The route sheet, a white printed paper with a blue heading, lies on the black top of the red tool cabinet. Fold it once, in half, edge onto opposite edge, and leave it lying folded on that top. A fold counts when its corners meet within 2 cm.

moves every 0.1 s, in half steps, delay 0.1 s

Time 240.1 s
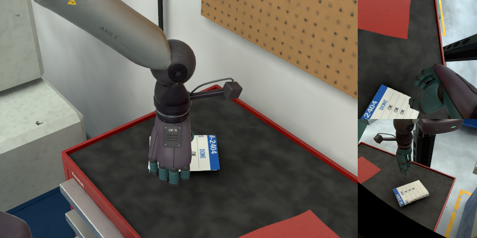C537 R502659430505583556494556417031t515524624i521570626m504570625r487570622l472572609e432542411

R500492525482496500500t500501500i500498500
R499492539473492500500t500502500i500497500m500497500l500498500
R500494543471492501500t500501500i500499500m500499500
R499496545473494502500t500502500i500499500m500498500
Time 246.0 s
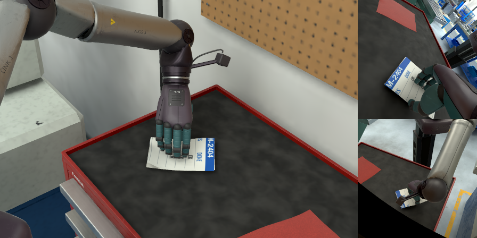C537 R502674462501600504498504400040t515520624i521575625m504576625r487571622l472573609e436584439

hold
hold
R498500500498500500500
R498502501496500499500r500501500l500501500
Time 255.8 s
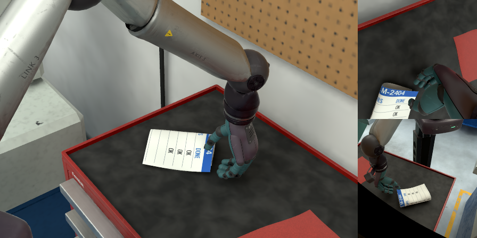C537 R521667445442576530569565469035t515522625i521572626m504572626r487573622l473574610e465557408

R511504533500454500500
R505504530500458500500
R500502527502462499500
R494504523502464499500
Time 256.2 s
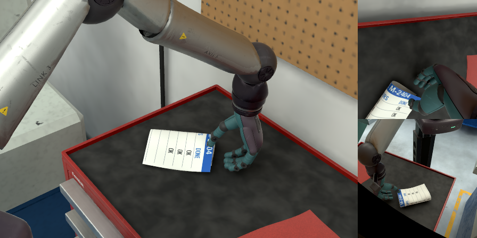C537 R523668451436576512575565489035t515522625i521572626m504572626r487573622l473574610e469562410

R494504523502464499500
R492504523500466500500
R494504523500468500500
R494502515500478500500
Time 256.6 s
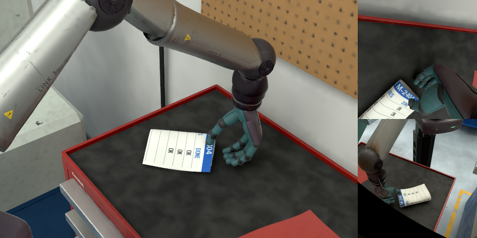C537 R523669455435576498576565506035t515522625i521572626m504572626r487573622l473574610e470565411

R496500507500488500500
hold
hold
hold
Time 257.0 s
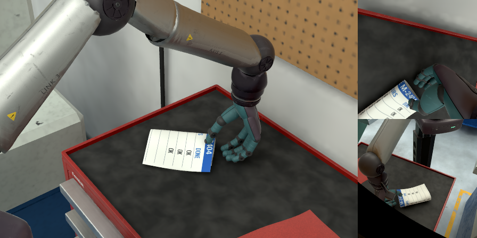C537 R522669457435576492575565513035t515522625i521572626m504572626r487573622l473574610e471567412

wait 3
R496498499
hold
hold
R482500498
R466500496
R456500496
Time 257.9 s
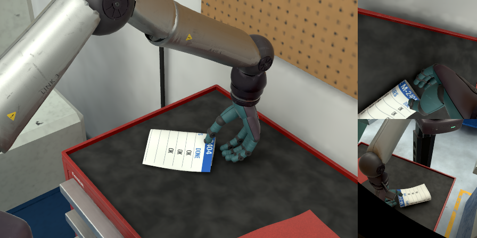C537 R521669457435576492574565513035t515522625i521572626m504572626r487573622l473574610e471567412

R456498496
R462500495
R472500495
R482506496
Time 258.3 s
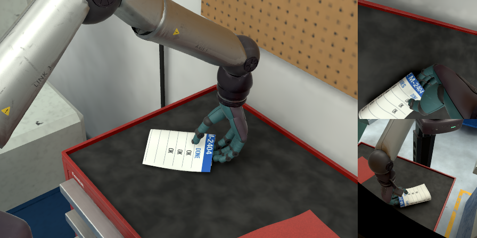C537 R514669456435576492575565513035t515522625i521572626m504572626r487573622l473574610e467563412

R490508498501500496500
R492508498504500484500
R490506498505500472500
R486504497507500463500
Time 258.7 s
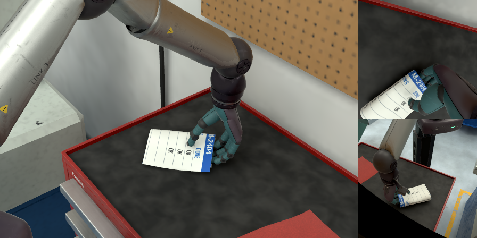C537 R513671456437578492576563514035t515522625i521572626m504571625r487573622l473574610e465561413

R484504496507498461500i500501500
R487504495507500461500i500502500m500502500
R487504495507500463500m499502500
R491504496505500472500i500503500m499502500
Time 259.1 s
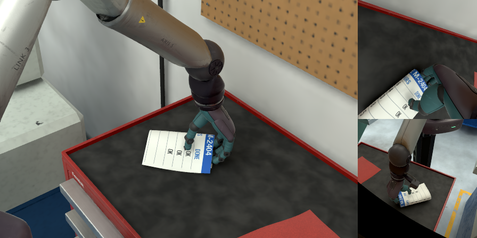C537 R511672456456590496588544516034t515522625i521571625m504571625r487573622l473574610e455554414

hold
Ri500503500
hold
hold
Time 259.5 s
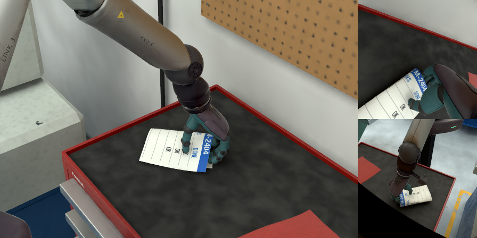C537 R511673456468595497593532517035t515522625i521571625m503572625r487573622l473574610e449552416

Ri501503501m500501501
R502500499498500508500m501501501
R508498500495500521500
R512498501494500534500
R513496499493500539500i500504500
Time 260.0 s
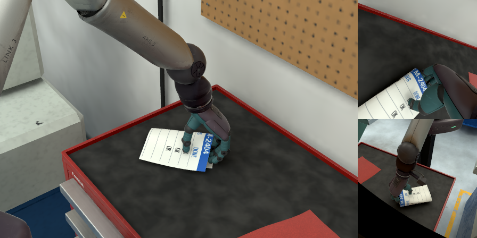C537 R511672456464593496592536517036t515522625i521572625m504573625r487573622l473574610e451553415

R513494499492500541500
R513490499492500541500
R518490500494500535500
R533490500496500524500
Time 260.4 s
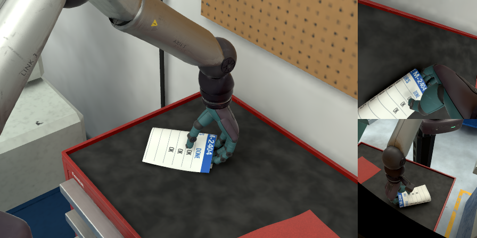C537 R512671456444582492581557514037t515522625i521574625m504573626r487573622l473574610e461559413

R544492498499504514500i500498501m500499500
R553492494501510506500i500497500
R546492488501518502500t500502500r500496500l500497500
R531492481500524500500t500503499i500499499m500498499r500494500l500495500
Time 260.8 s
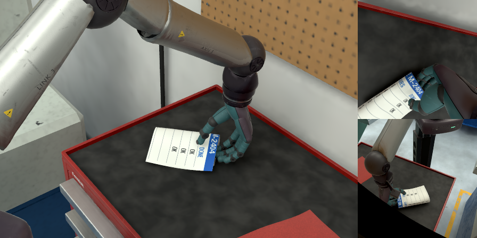C537 R519670456435575492574566512036t515522625i521574626m504573626r487573622l473574610e469565412

R517492473500530500500t500501500i500499500m500499500r500497500l500497500
R509492469500534500500t500501500r500501500l500501500
R509492469500536500500r500502500
R509494469500536498500t500501500i500499500m500499500
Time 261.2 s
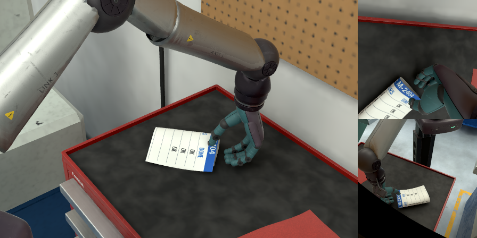C537 R524668453434575503575566500033t515524624i521572625m504571626r487569622l472571610e471565410

R503494470500536498500t500500499i500498500
R494494466500540500500t500499500
R488494464500544500500t500499500
R484494463500546500500
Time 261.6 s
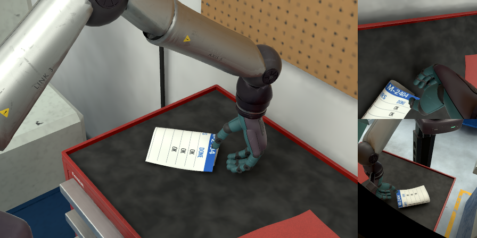C537 R525668448437575518573566483031t515524624i521570625m504571626r487570622l472572610e470561409

R482494463500546500500
R482494463500546500500
R480494464500546500500
R474496469500546500500
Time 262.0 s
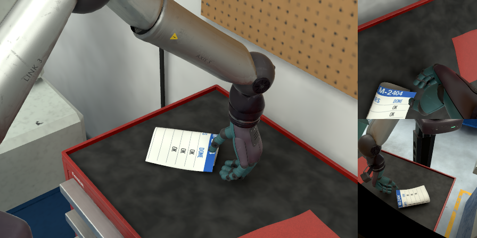C537 R522667443444575535566566464032t515523624i521570625m504571626r487570622l472572610e466556407

R467498474500546500500
R462498477501546502500
R463498475501546502500
R464496477501546502500
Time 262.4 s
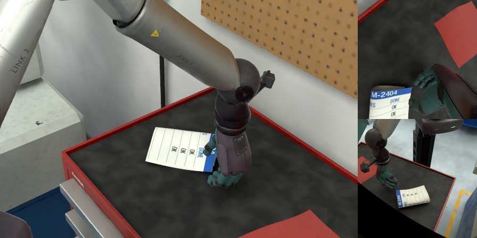C537 R518667439455575549553566447032t515523624i521570625m504571626r487570622l472572610e461551406

R462498479502544500500
R462498485502544500500
R460500488502544500500
R461500491501544502500
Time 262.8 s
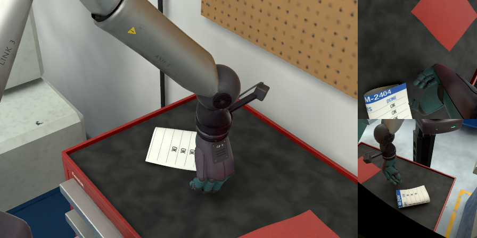C537 R512666436470574560536567436032t515523624i521570625m504571626r487570622l472572610e455547406

R461500491502544500500
R461500493502544500500
R462500495502542500500
R463502499502540500500
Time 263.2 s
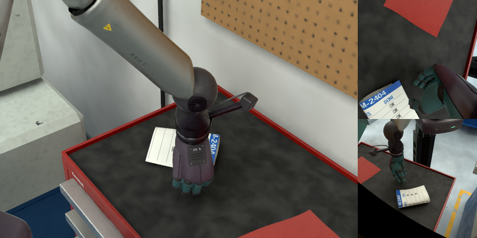C537 R507667435487573567518568429032t515523624i521570625m504571626r487570622l472572610e448544406

R463504501502536500500
R464504504504536501500
R462504503504534501500
R464504504504534501500
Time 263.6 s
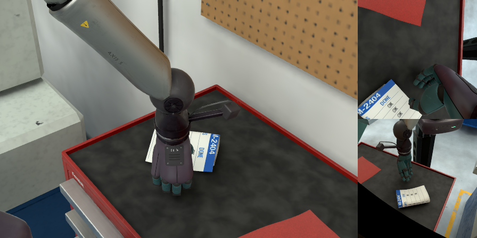C537 R501667435502572569501569428032t515523624i521570625m504571626r487570622l472572610e443542407

R470504503504528501500
R481502502502518500500
hold
hold
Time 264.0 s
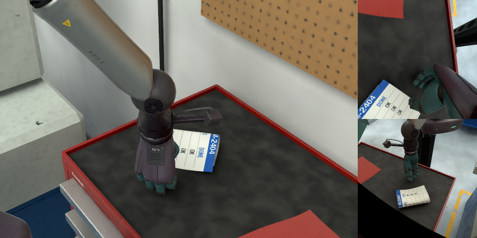C537 R496668436514571569488571430032t515523624i521570625m504571626r487570622l472572610e438541408

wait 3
R500500498
hold
hold
R517498498498484500500
R534496496496470499500
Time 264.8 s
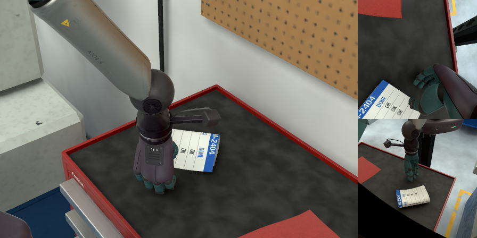C537 R496668436515571569488571430032t515523624i521570625m504571626r487570622l472572610e438541408

R547496495496460499500
R548494495496456499500
R548494497496456499500
R546494497496454499500
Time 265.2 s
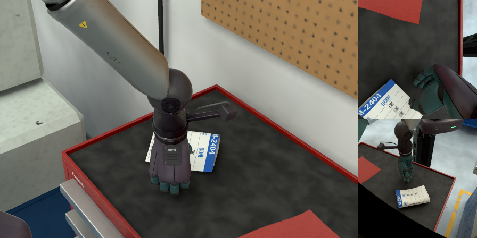C537 R501668436503572569500569428032t515523624i521570625m504571626r487570622l472572610e444543407

R543496500496456499500
R538496503499456498500
R535498506499456498500
R533496508499456498500
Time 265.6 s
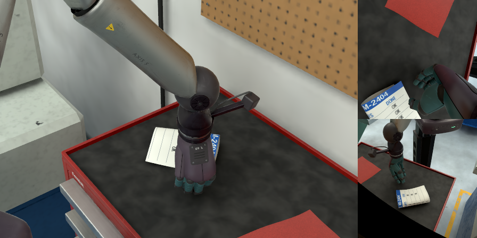C537 R509667436483574565522567430032t515523624i521570625m504571626r487570622l472572610e450545407

R533496508498456500500
R533496510498456500500
R532498512500454500500
R531498516500454500500
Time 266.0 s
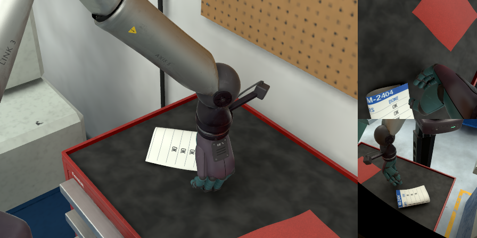C537 R514667437469575559538567436032t515523624i521570625m504571626r487570622l472572610e456548407

R528500519500452500500
R528500521500452500500
R528500521502452499500
R528500521502452499500
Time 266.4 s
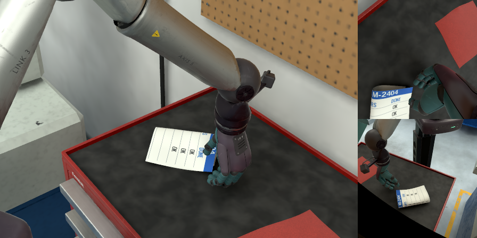C537 R519667440452575546556567451032t515523624i521570625m504571626r487570622l472572610e462553406

R523500524502452500500
R518502529500452500500
R513502532500452500500
R511502533500452498500
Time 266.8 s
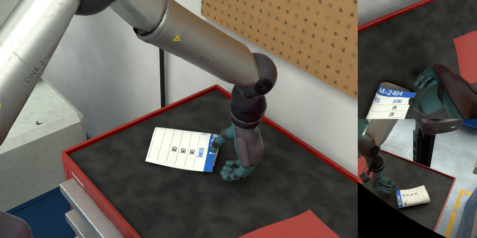C537 R523667443442574533567567467032t515523624i521570625m504571626r487570622l472572610e468558407

R511502531500452498500
R511500531500454500500
R505502530500458500500
R497502530500462500500
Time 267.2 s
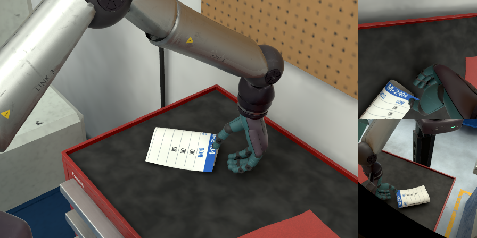C537 R525668449435575512574566490032t515523624i521570625m504571626r487570622l472572610e471563408

R492504527502464500500
R490504526502464500500
R490504526500466500500
R488502524500468498500
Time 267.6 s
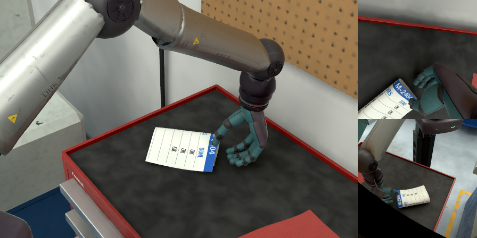C537 R525669454433574497574567508032t515523624i521570625m504571626r487570622l472572610e473568410

R472502516500478500500
R457500506
R448500496500496500500
R451498488
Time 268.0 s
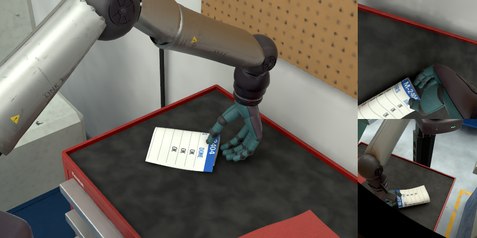C537 R521669457434574487572567518032t515523624i521570625m504571626r487570622l472572610e472568412

R464496477
R477496466
R487494460500502500500
R489494458500506500500
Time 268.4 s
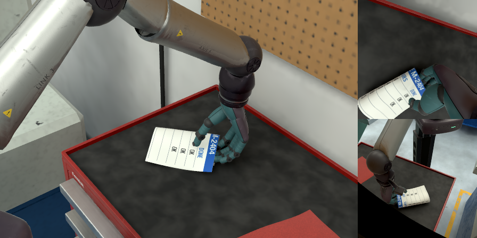C537 R515669454435574487572567519032t515523624i521570625m504571626r487570622l472572610e468563411

R491494467500518500500
R491496477500530500500
R491498486500540500500
R488498489500542500500
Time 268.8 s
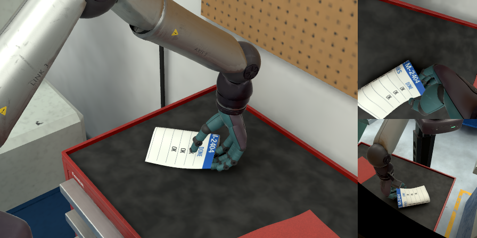C537 R513669448434575493574567512032t515523624i521570625m504571626r487570622l472572610e467559408

R490498491500544500500
R489498495500542500500
R490500498500542500500
R490500498500542500500
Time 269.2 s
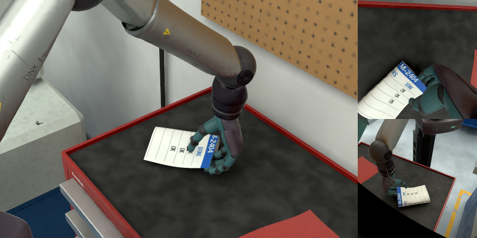C537 R512668448434574508574567495032t515523624i521570625m504571626r487570622l472572610e464556408

R491498496500542500500
R490498498500542500500
R488498497500544500500
R488500499500546500500
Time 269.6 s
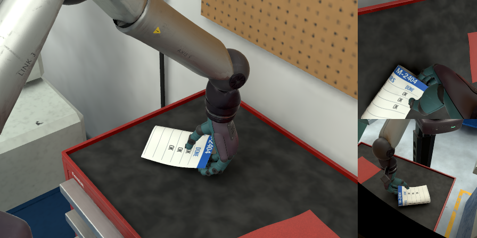C537 R511669448438574526570567475032t515523624i521570625m504571626r487570622l472572610e461554409

R488500499502548500500
R486500499502548500500
R486500499502548500500
R486500499500548502500
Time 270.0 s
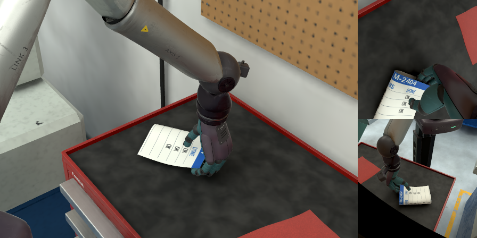C537 R509669449448574543560567457032t515523624i521570625m504571626r487570622l472572610e458552410

R485500501501548502500
R485498503501548502500
R484500500502548500500
R483500502502548500500
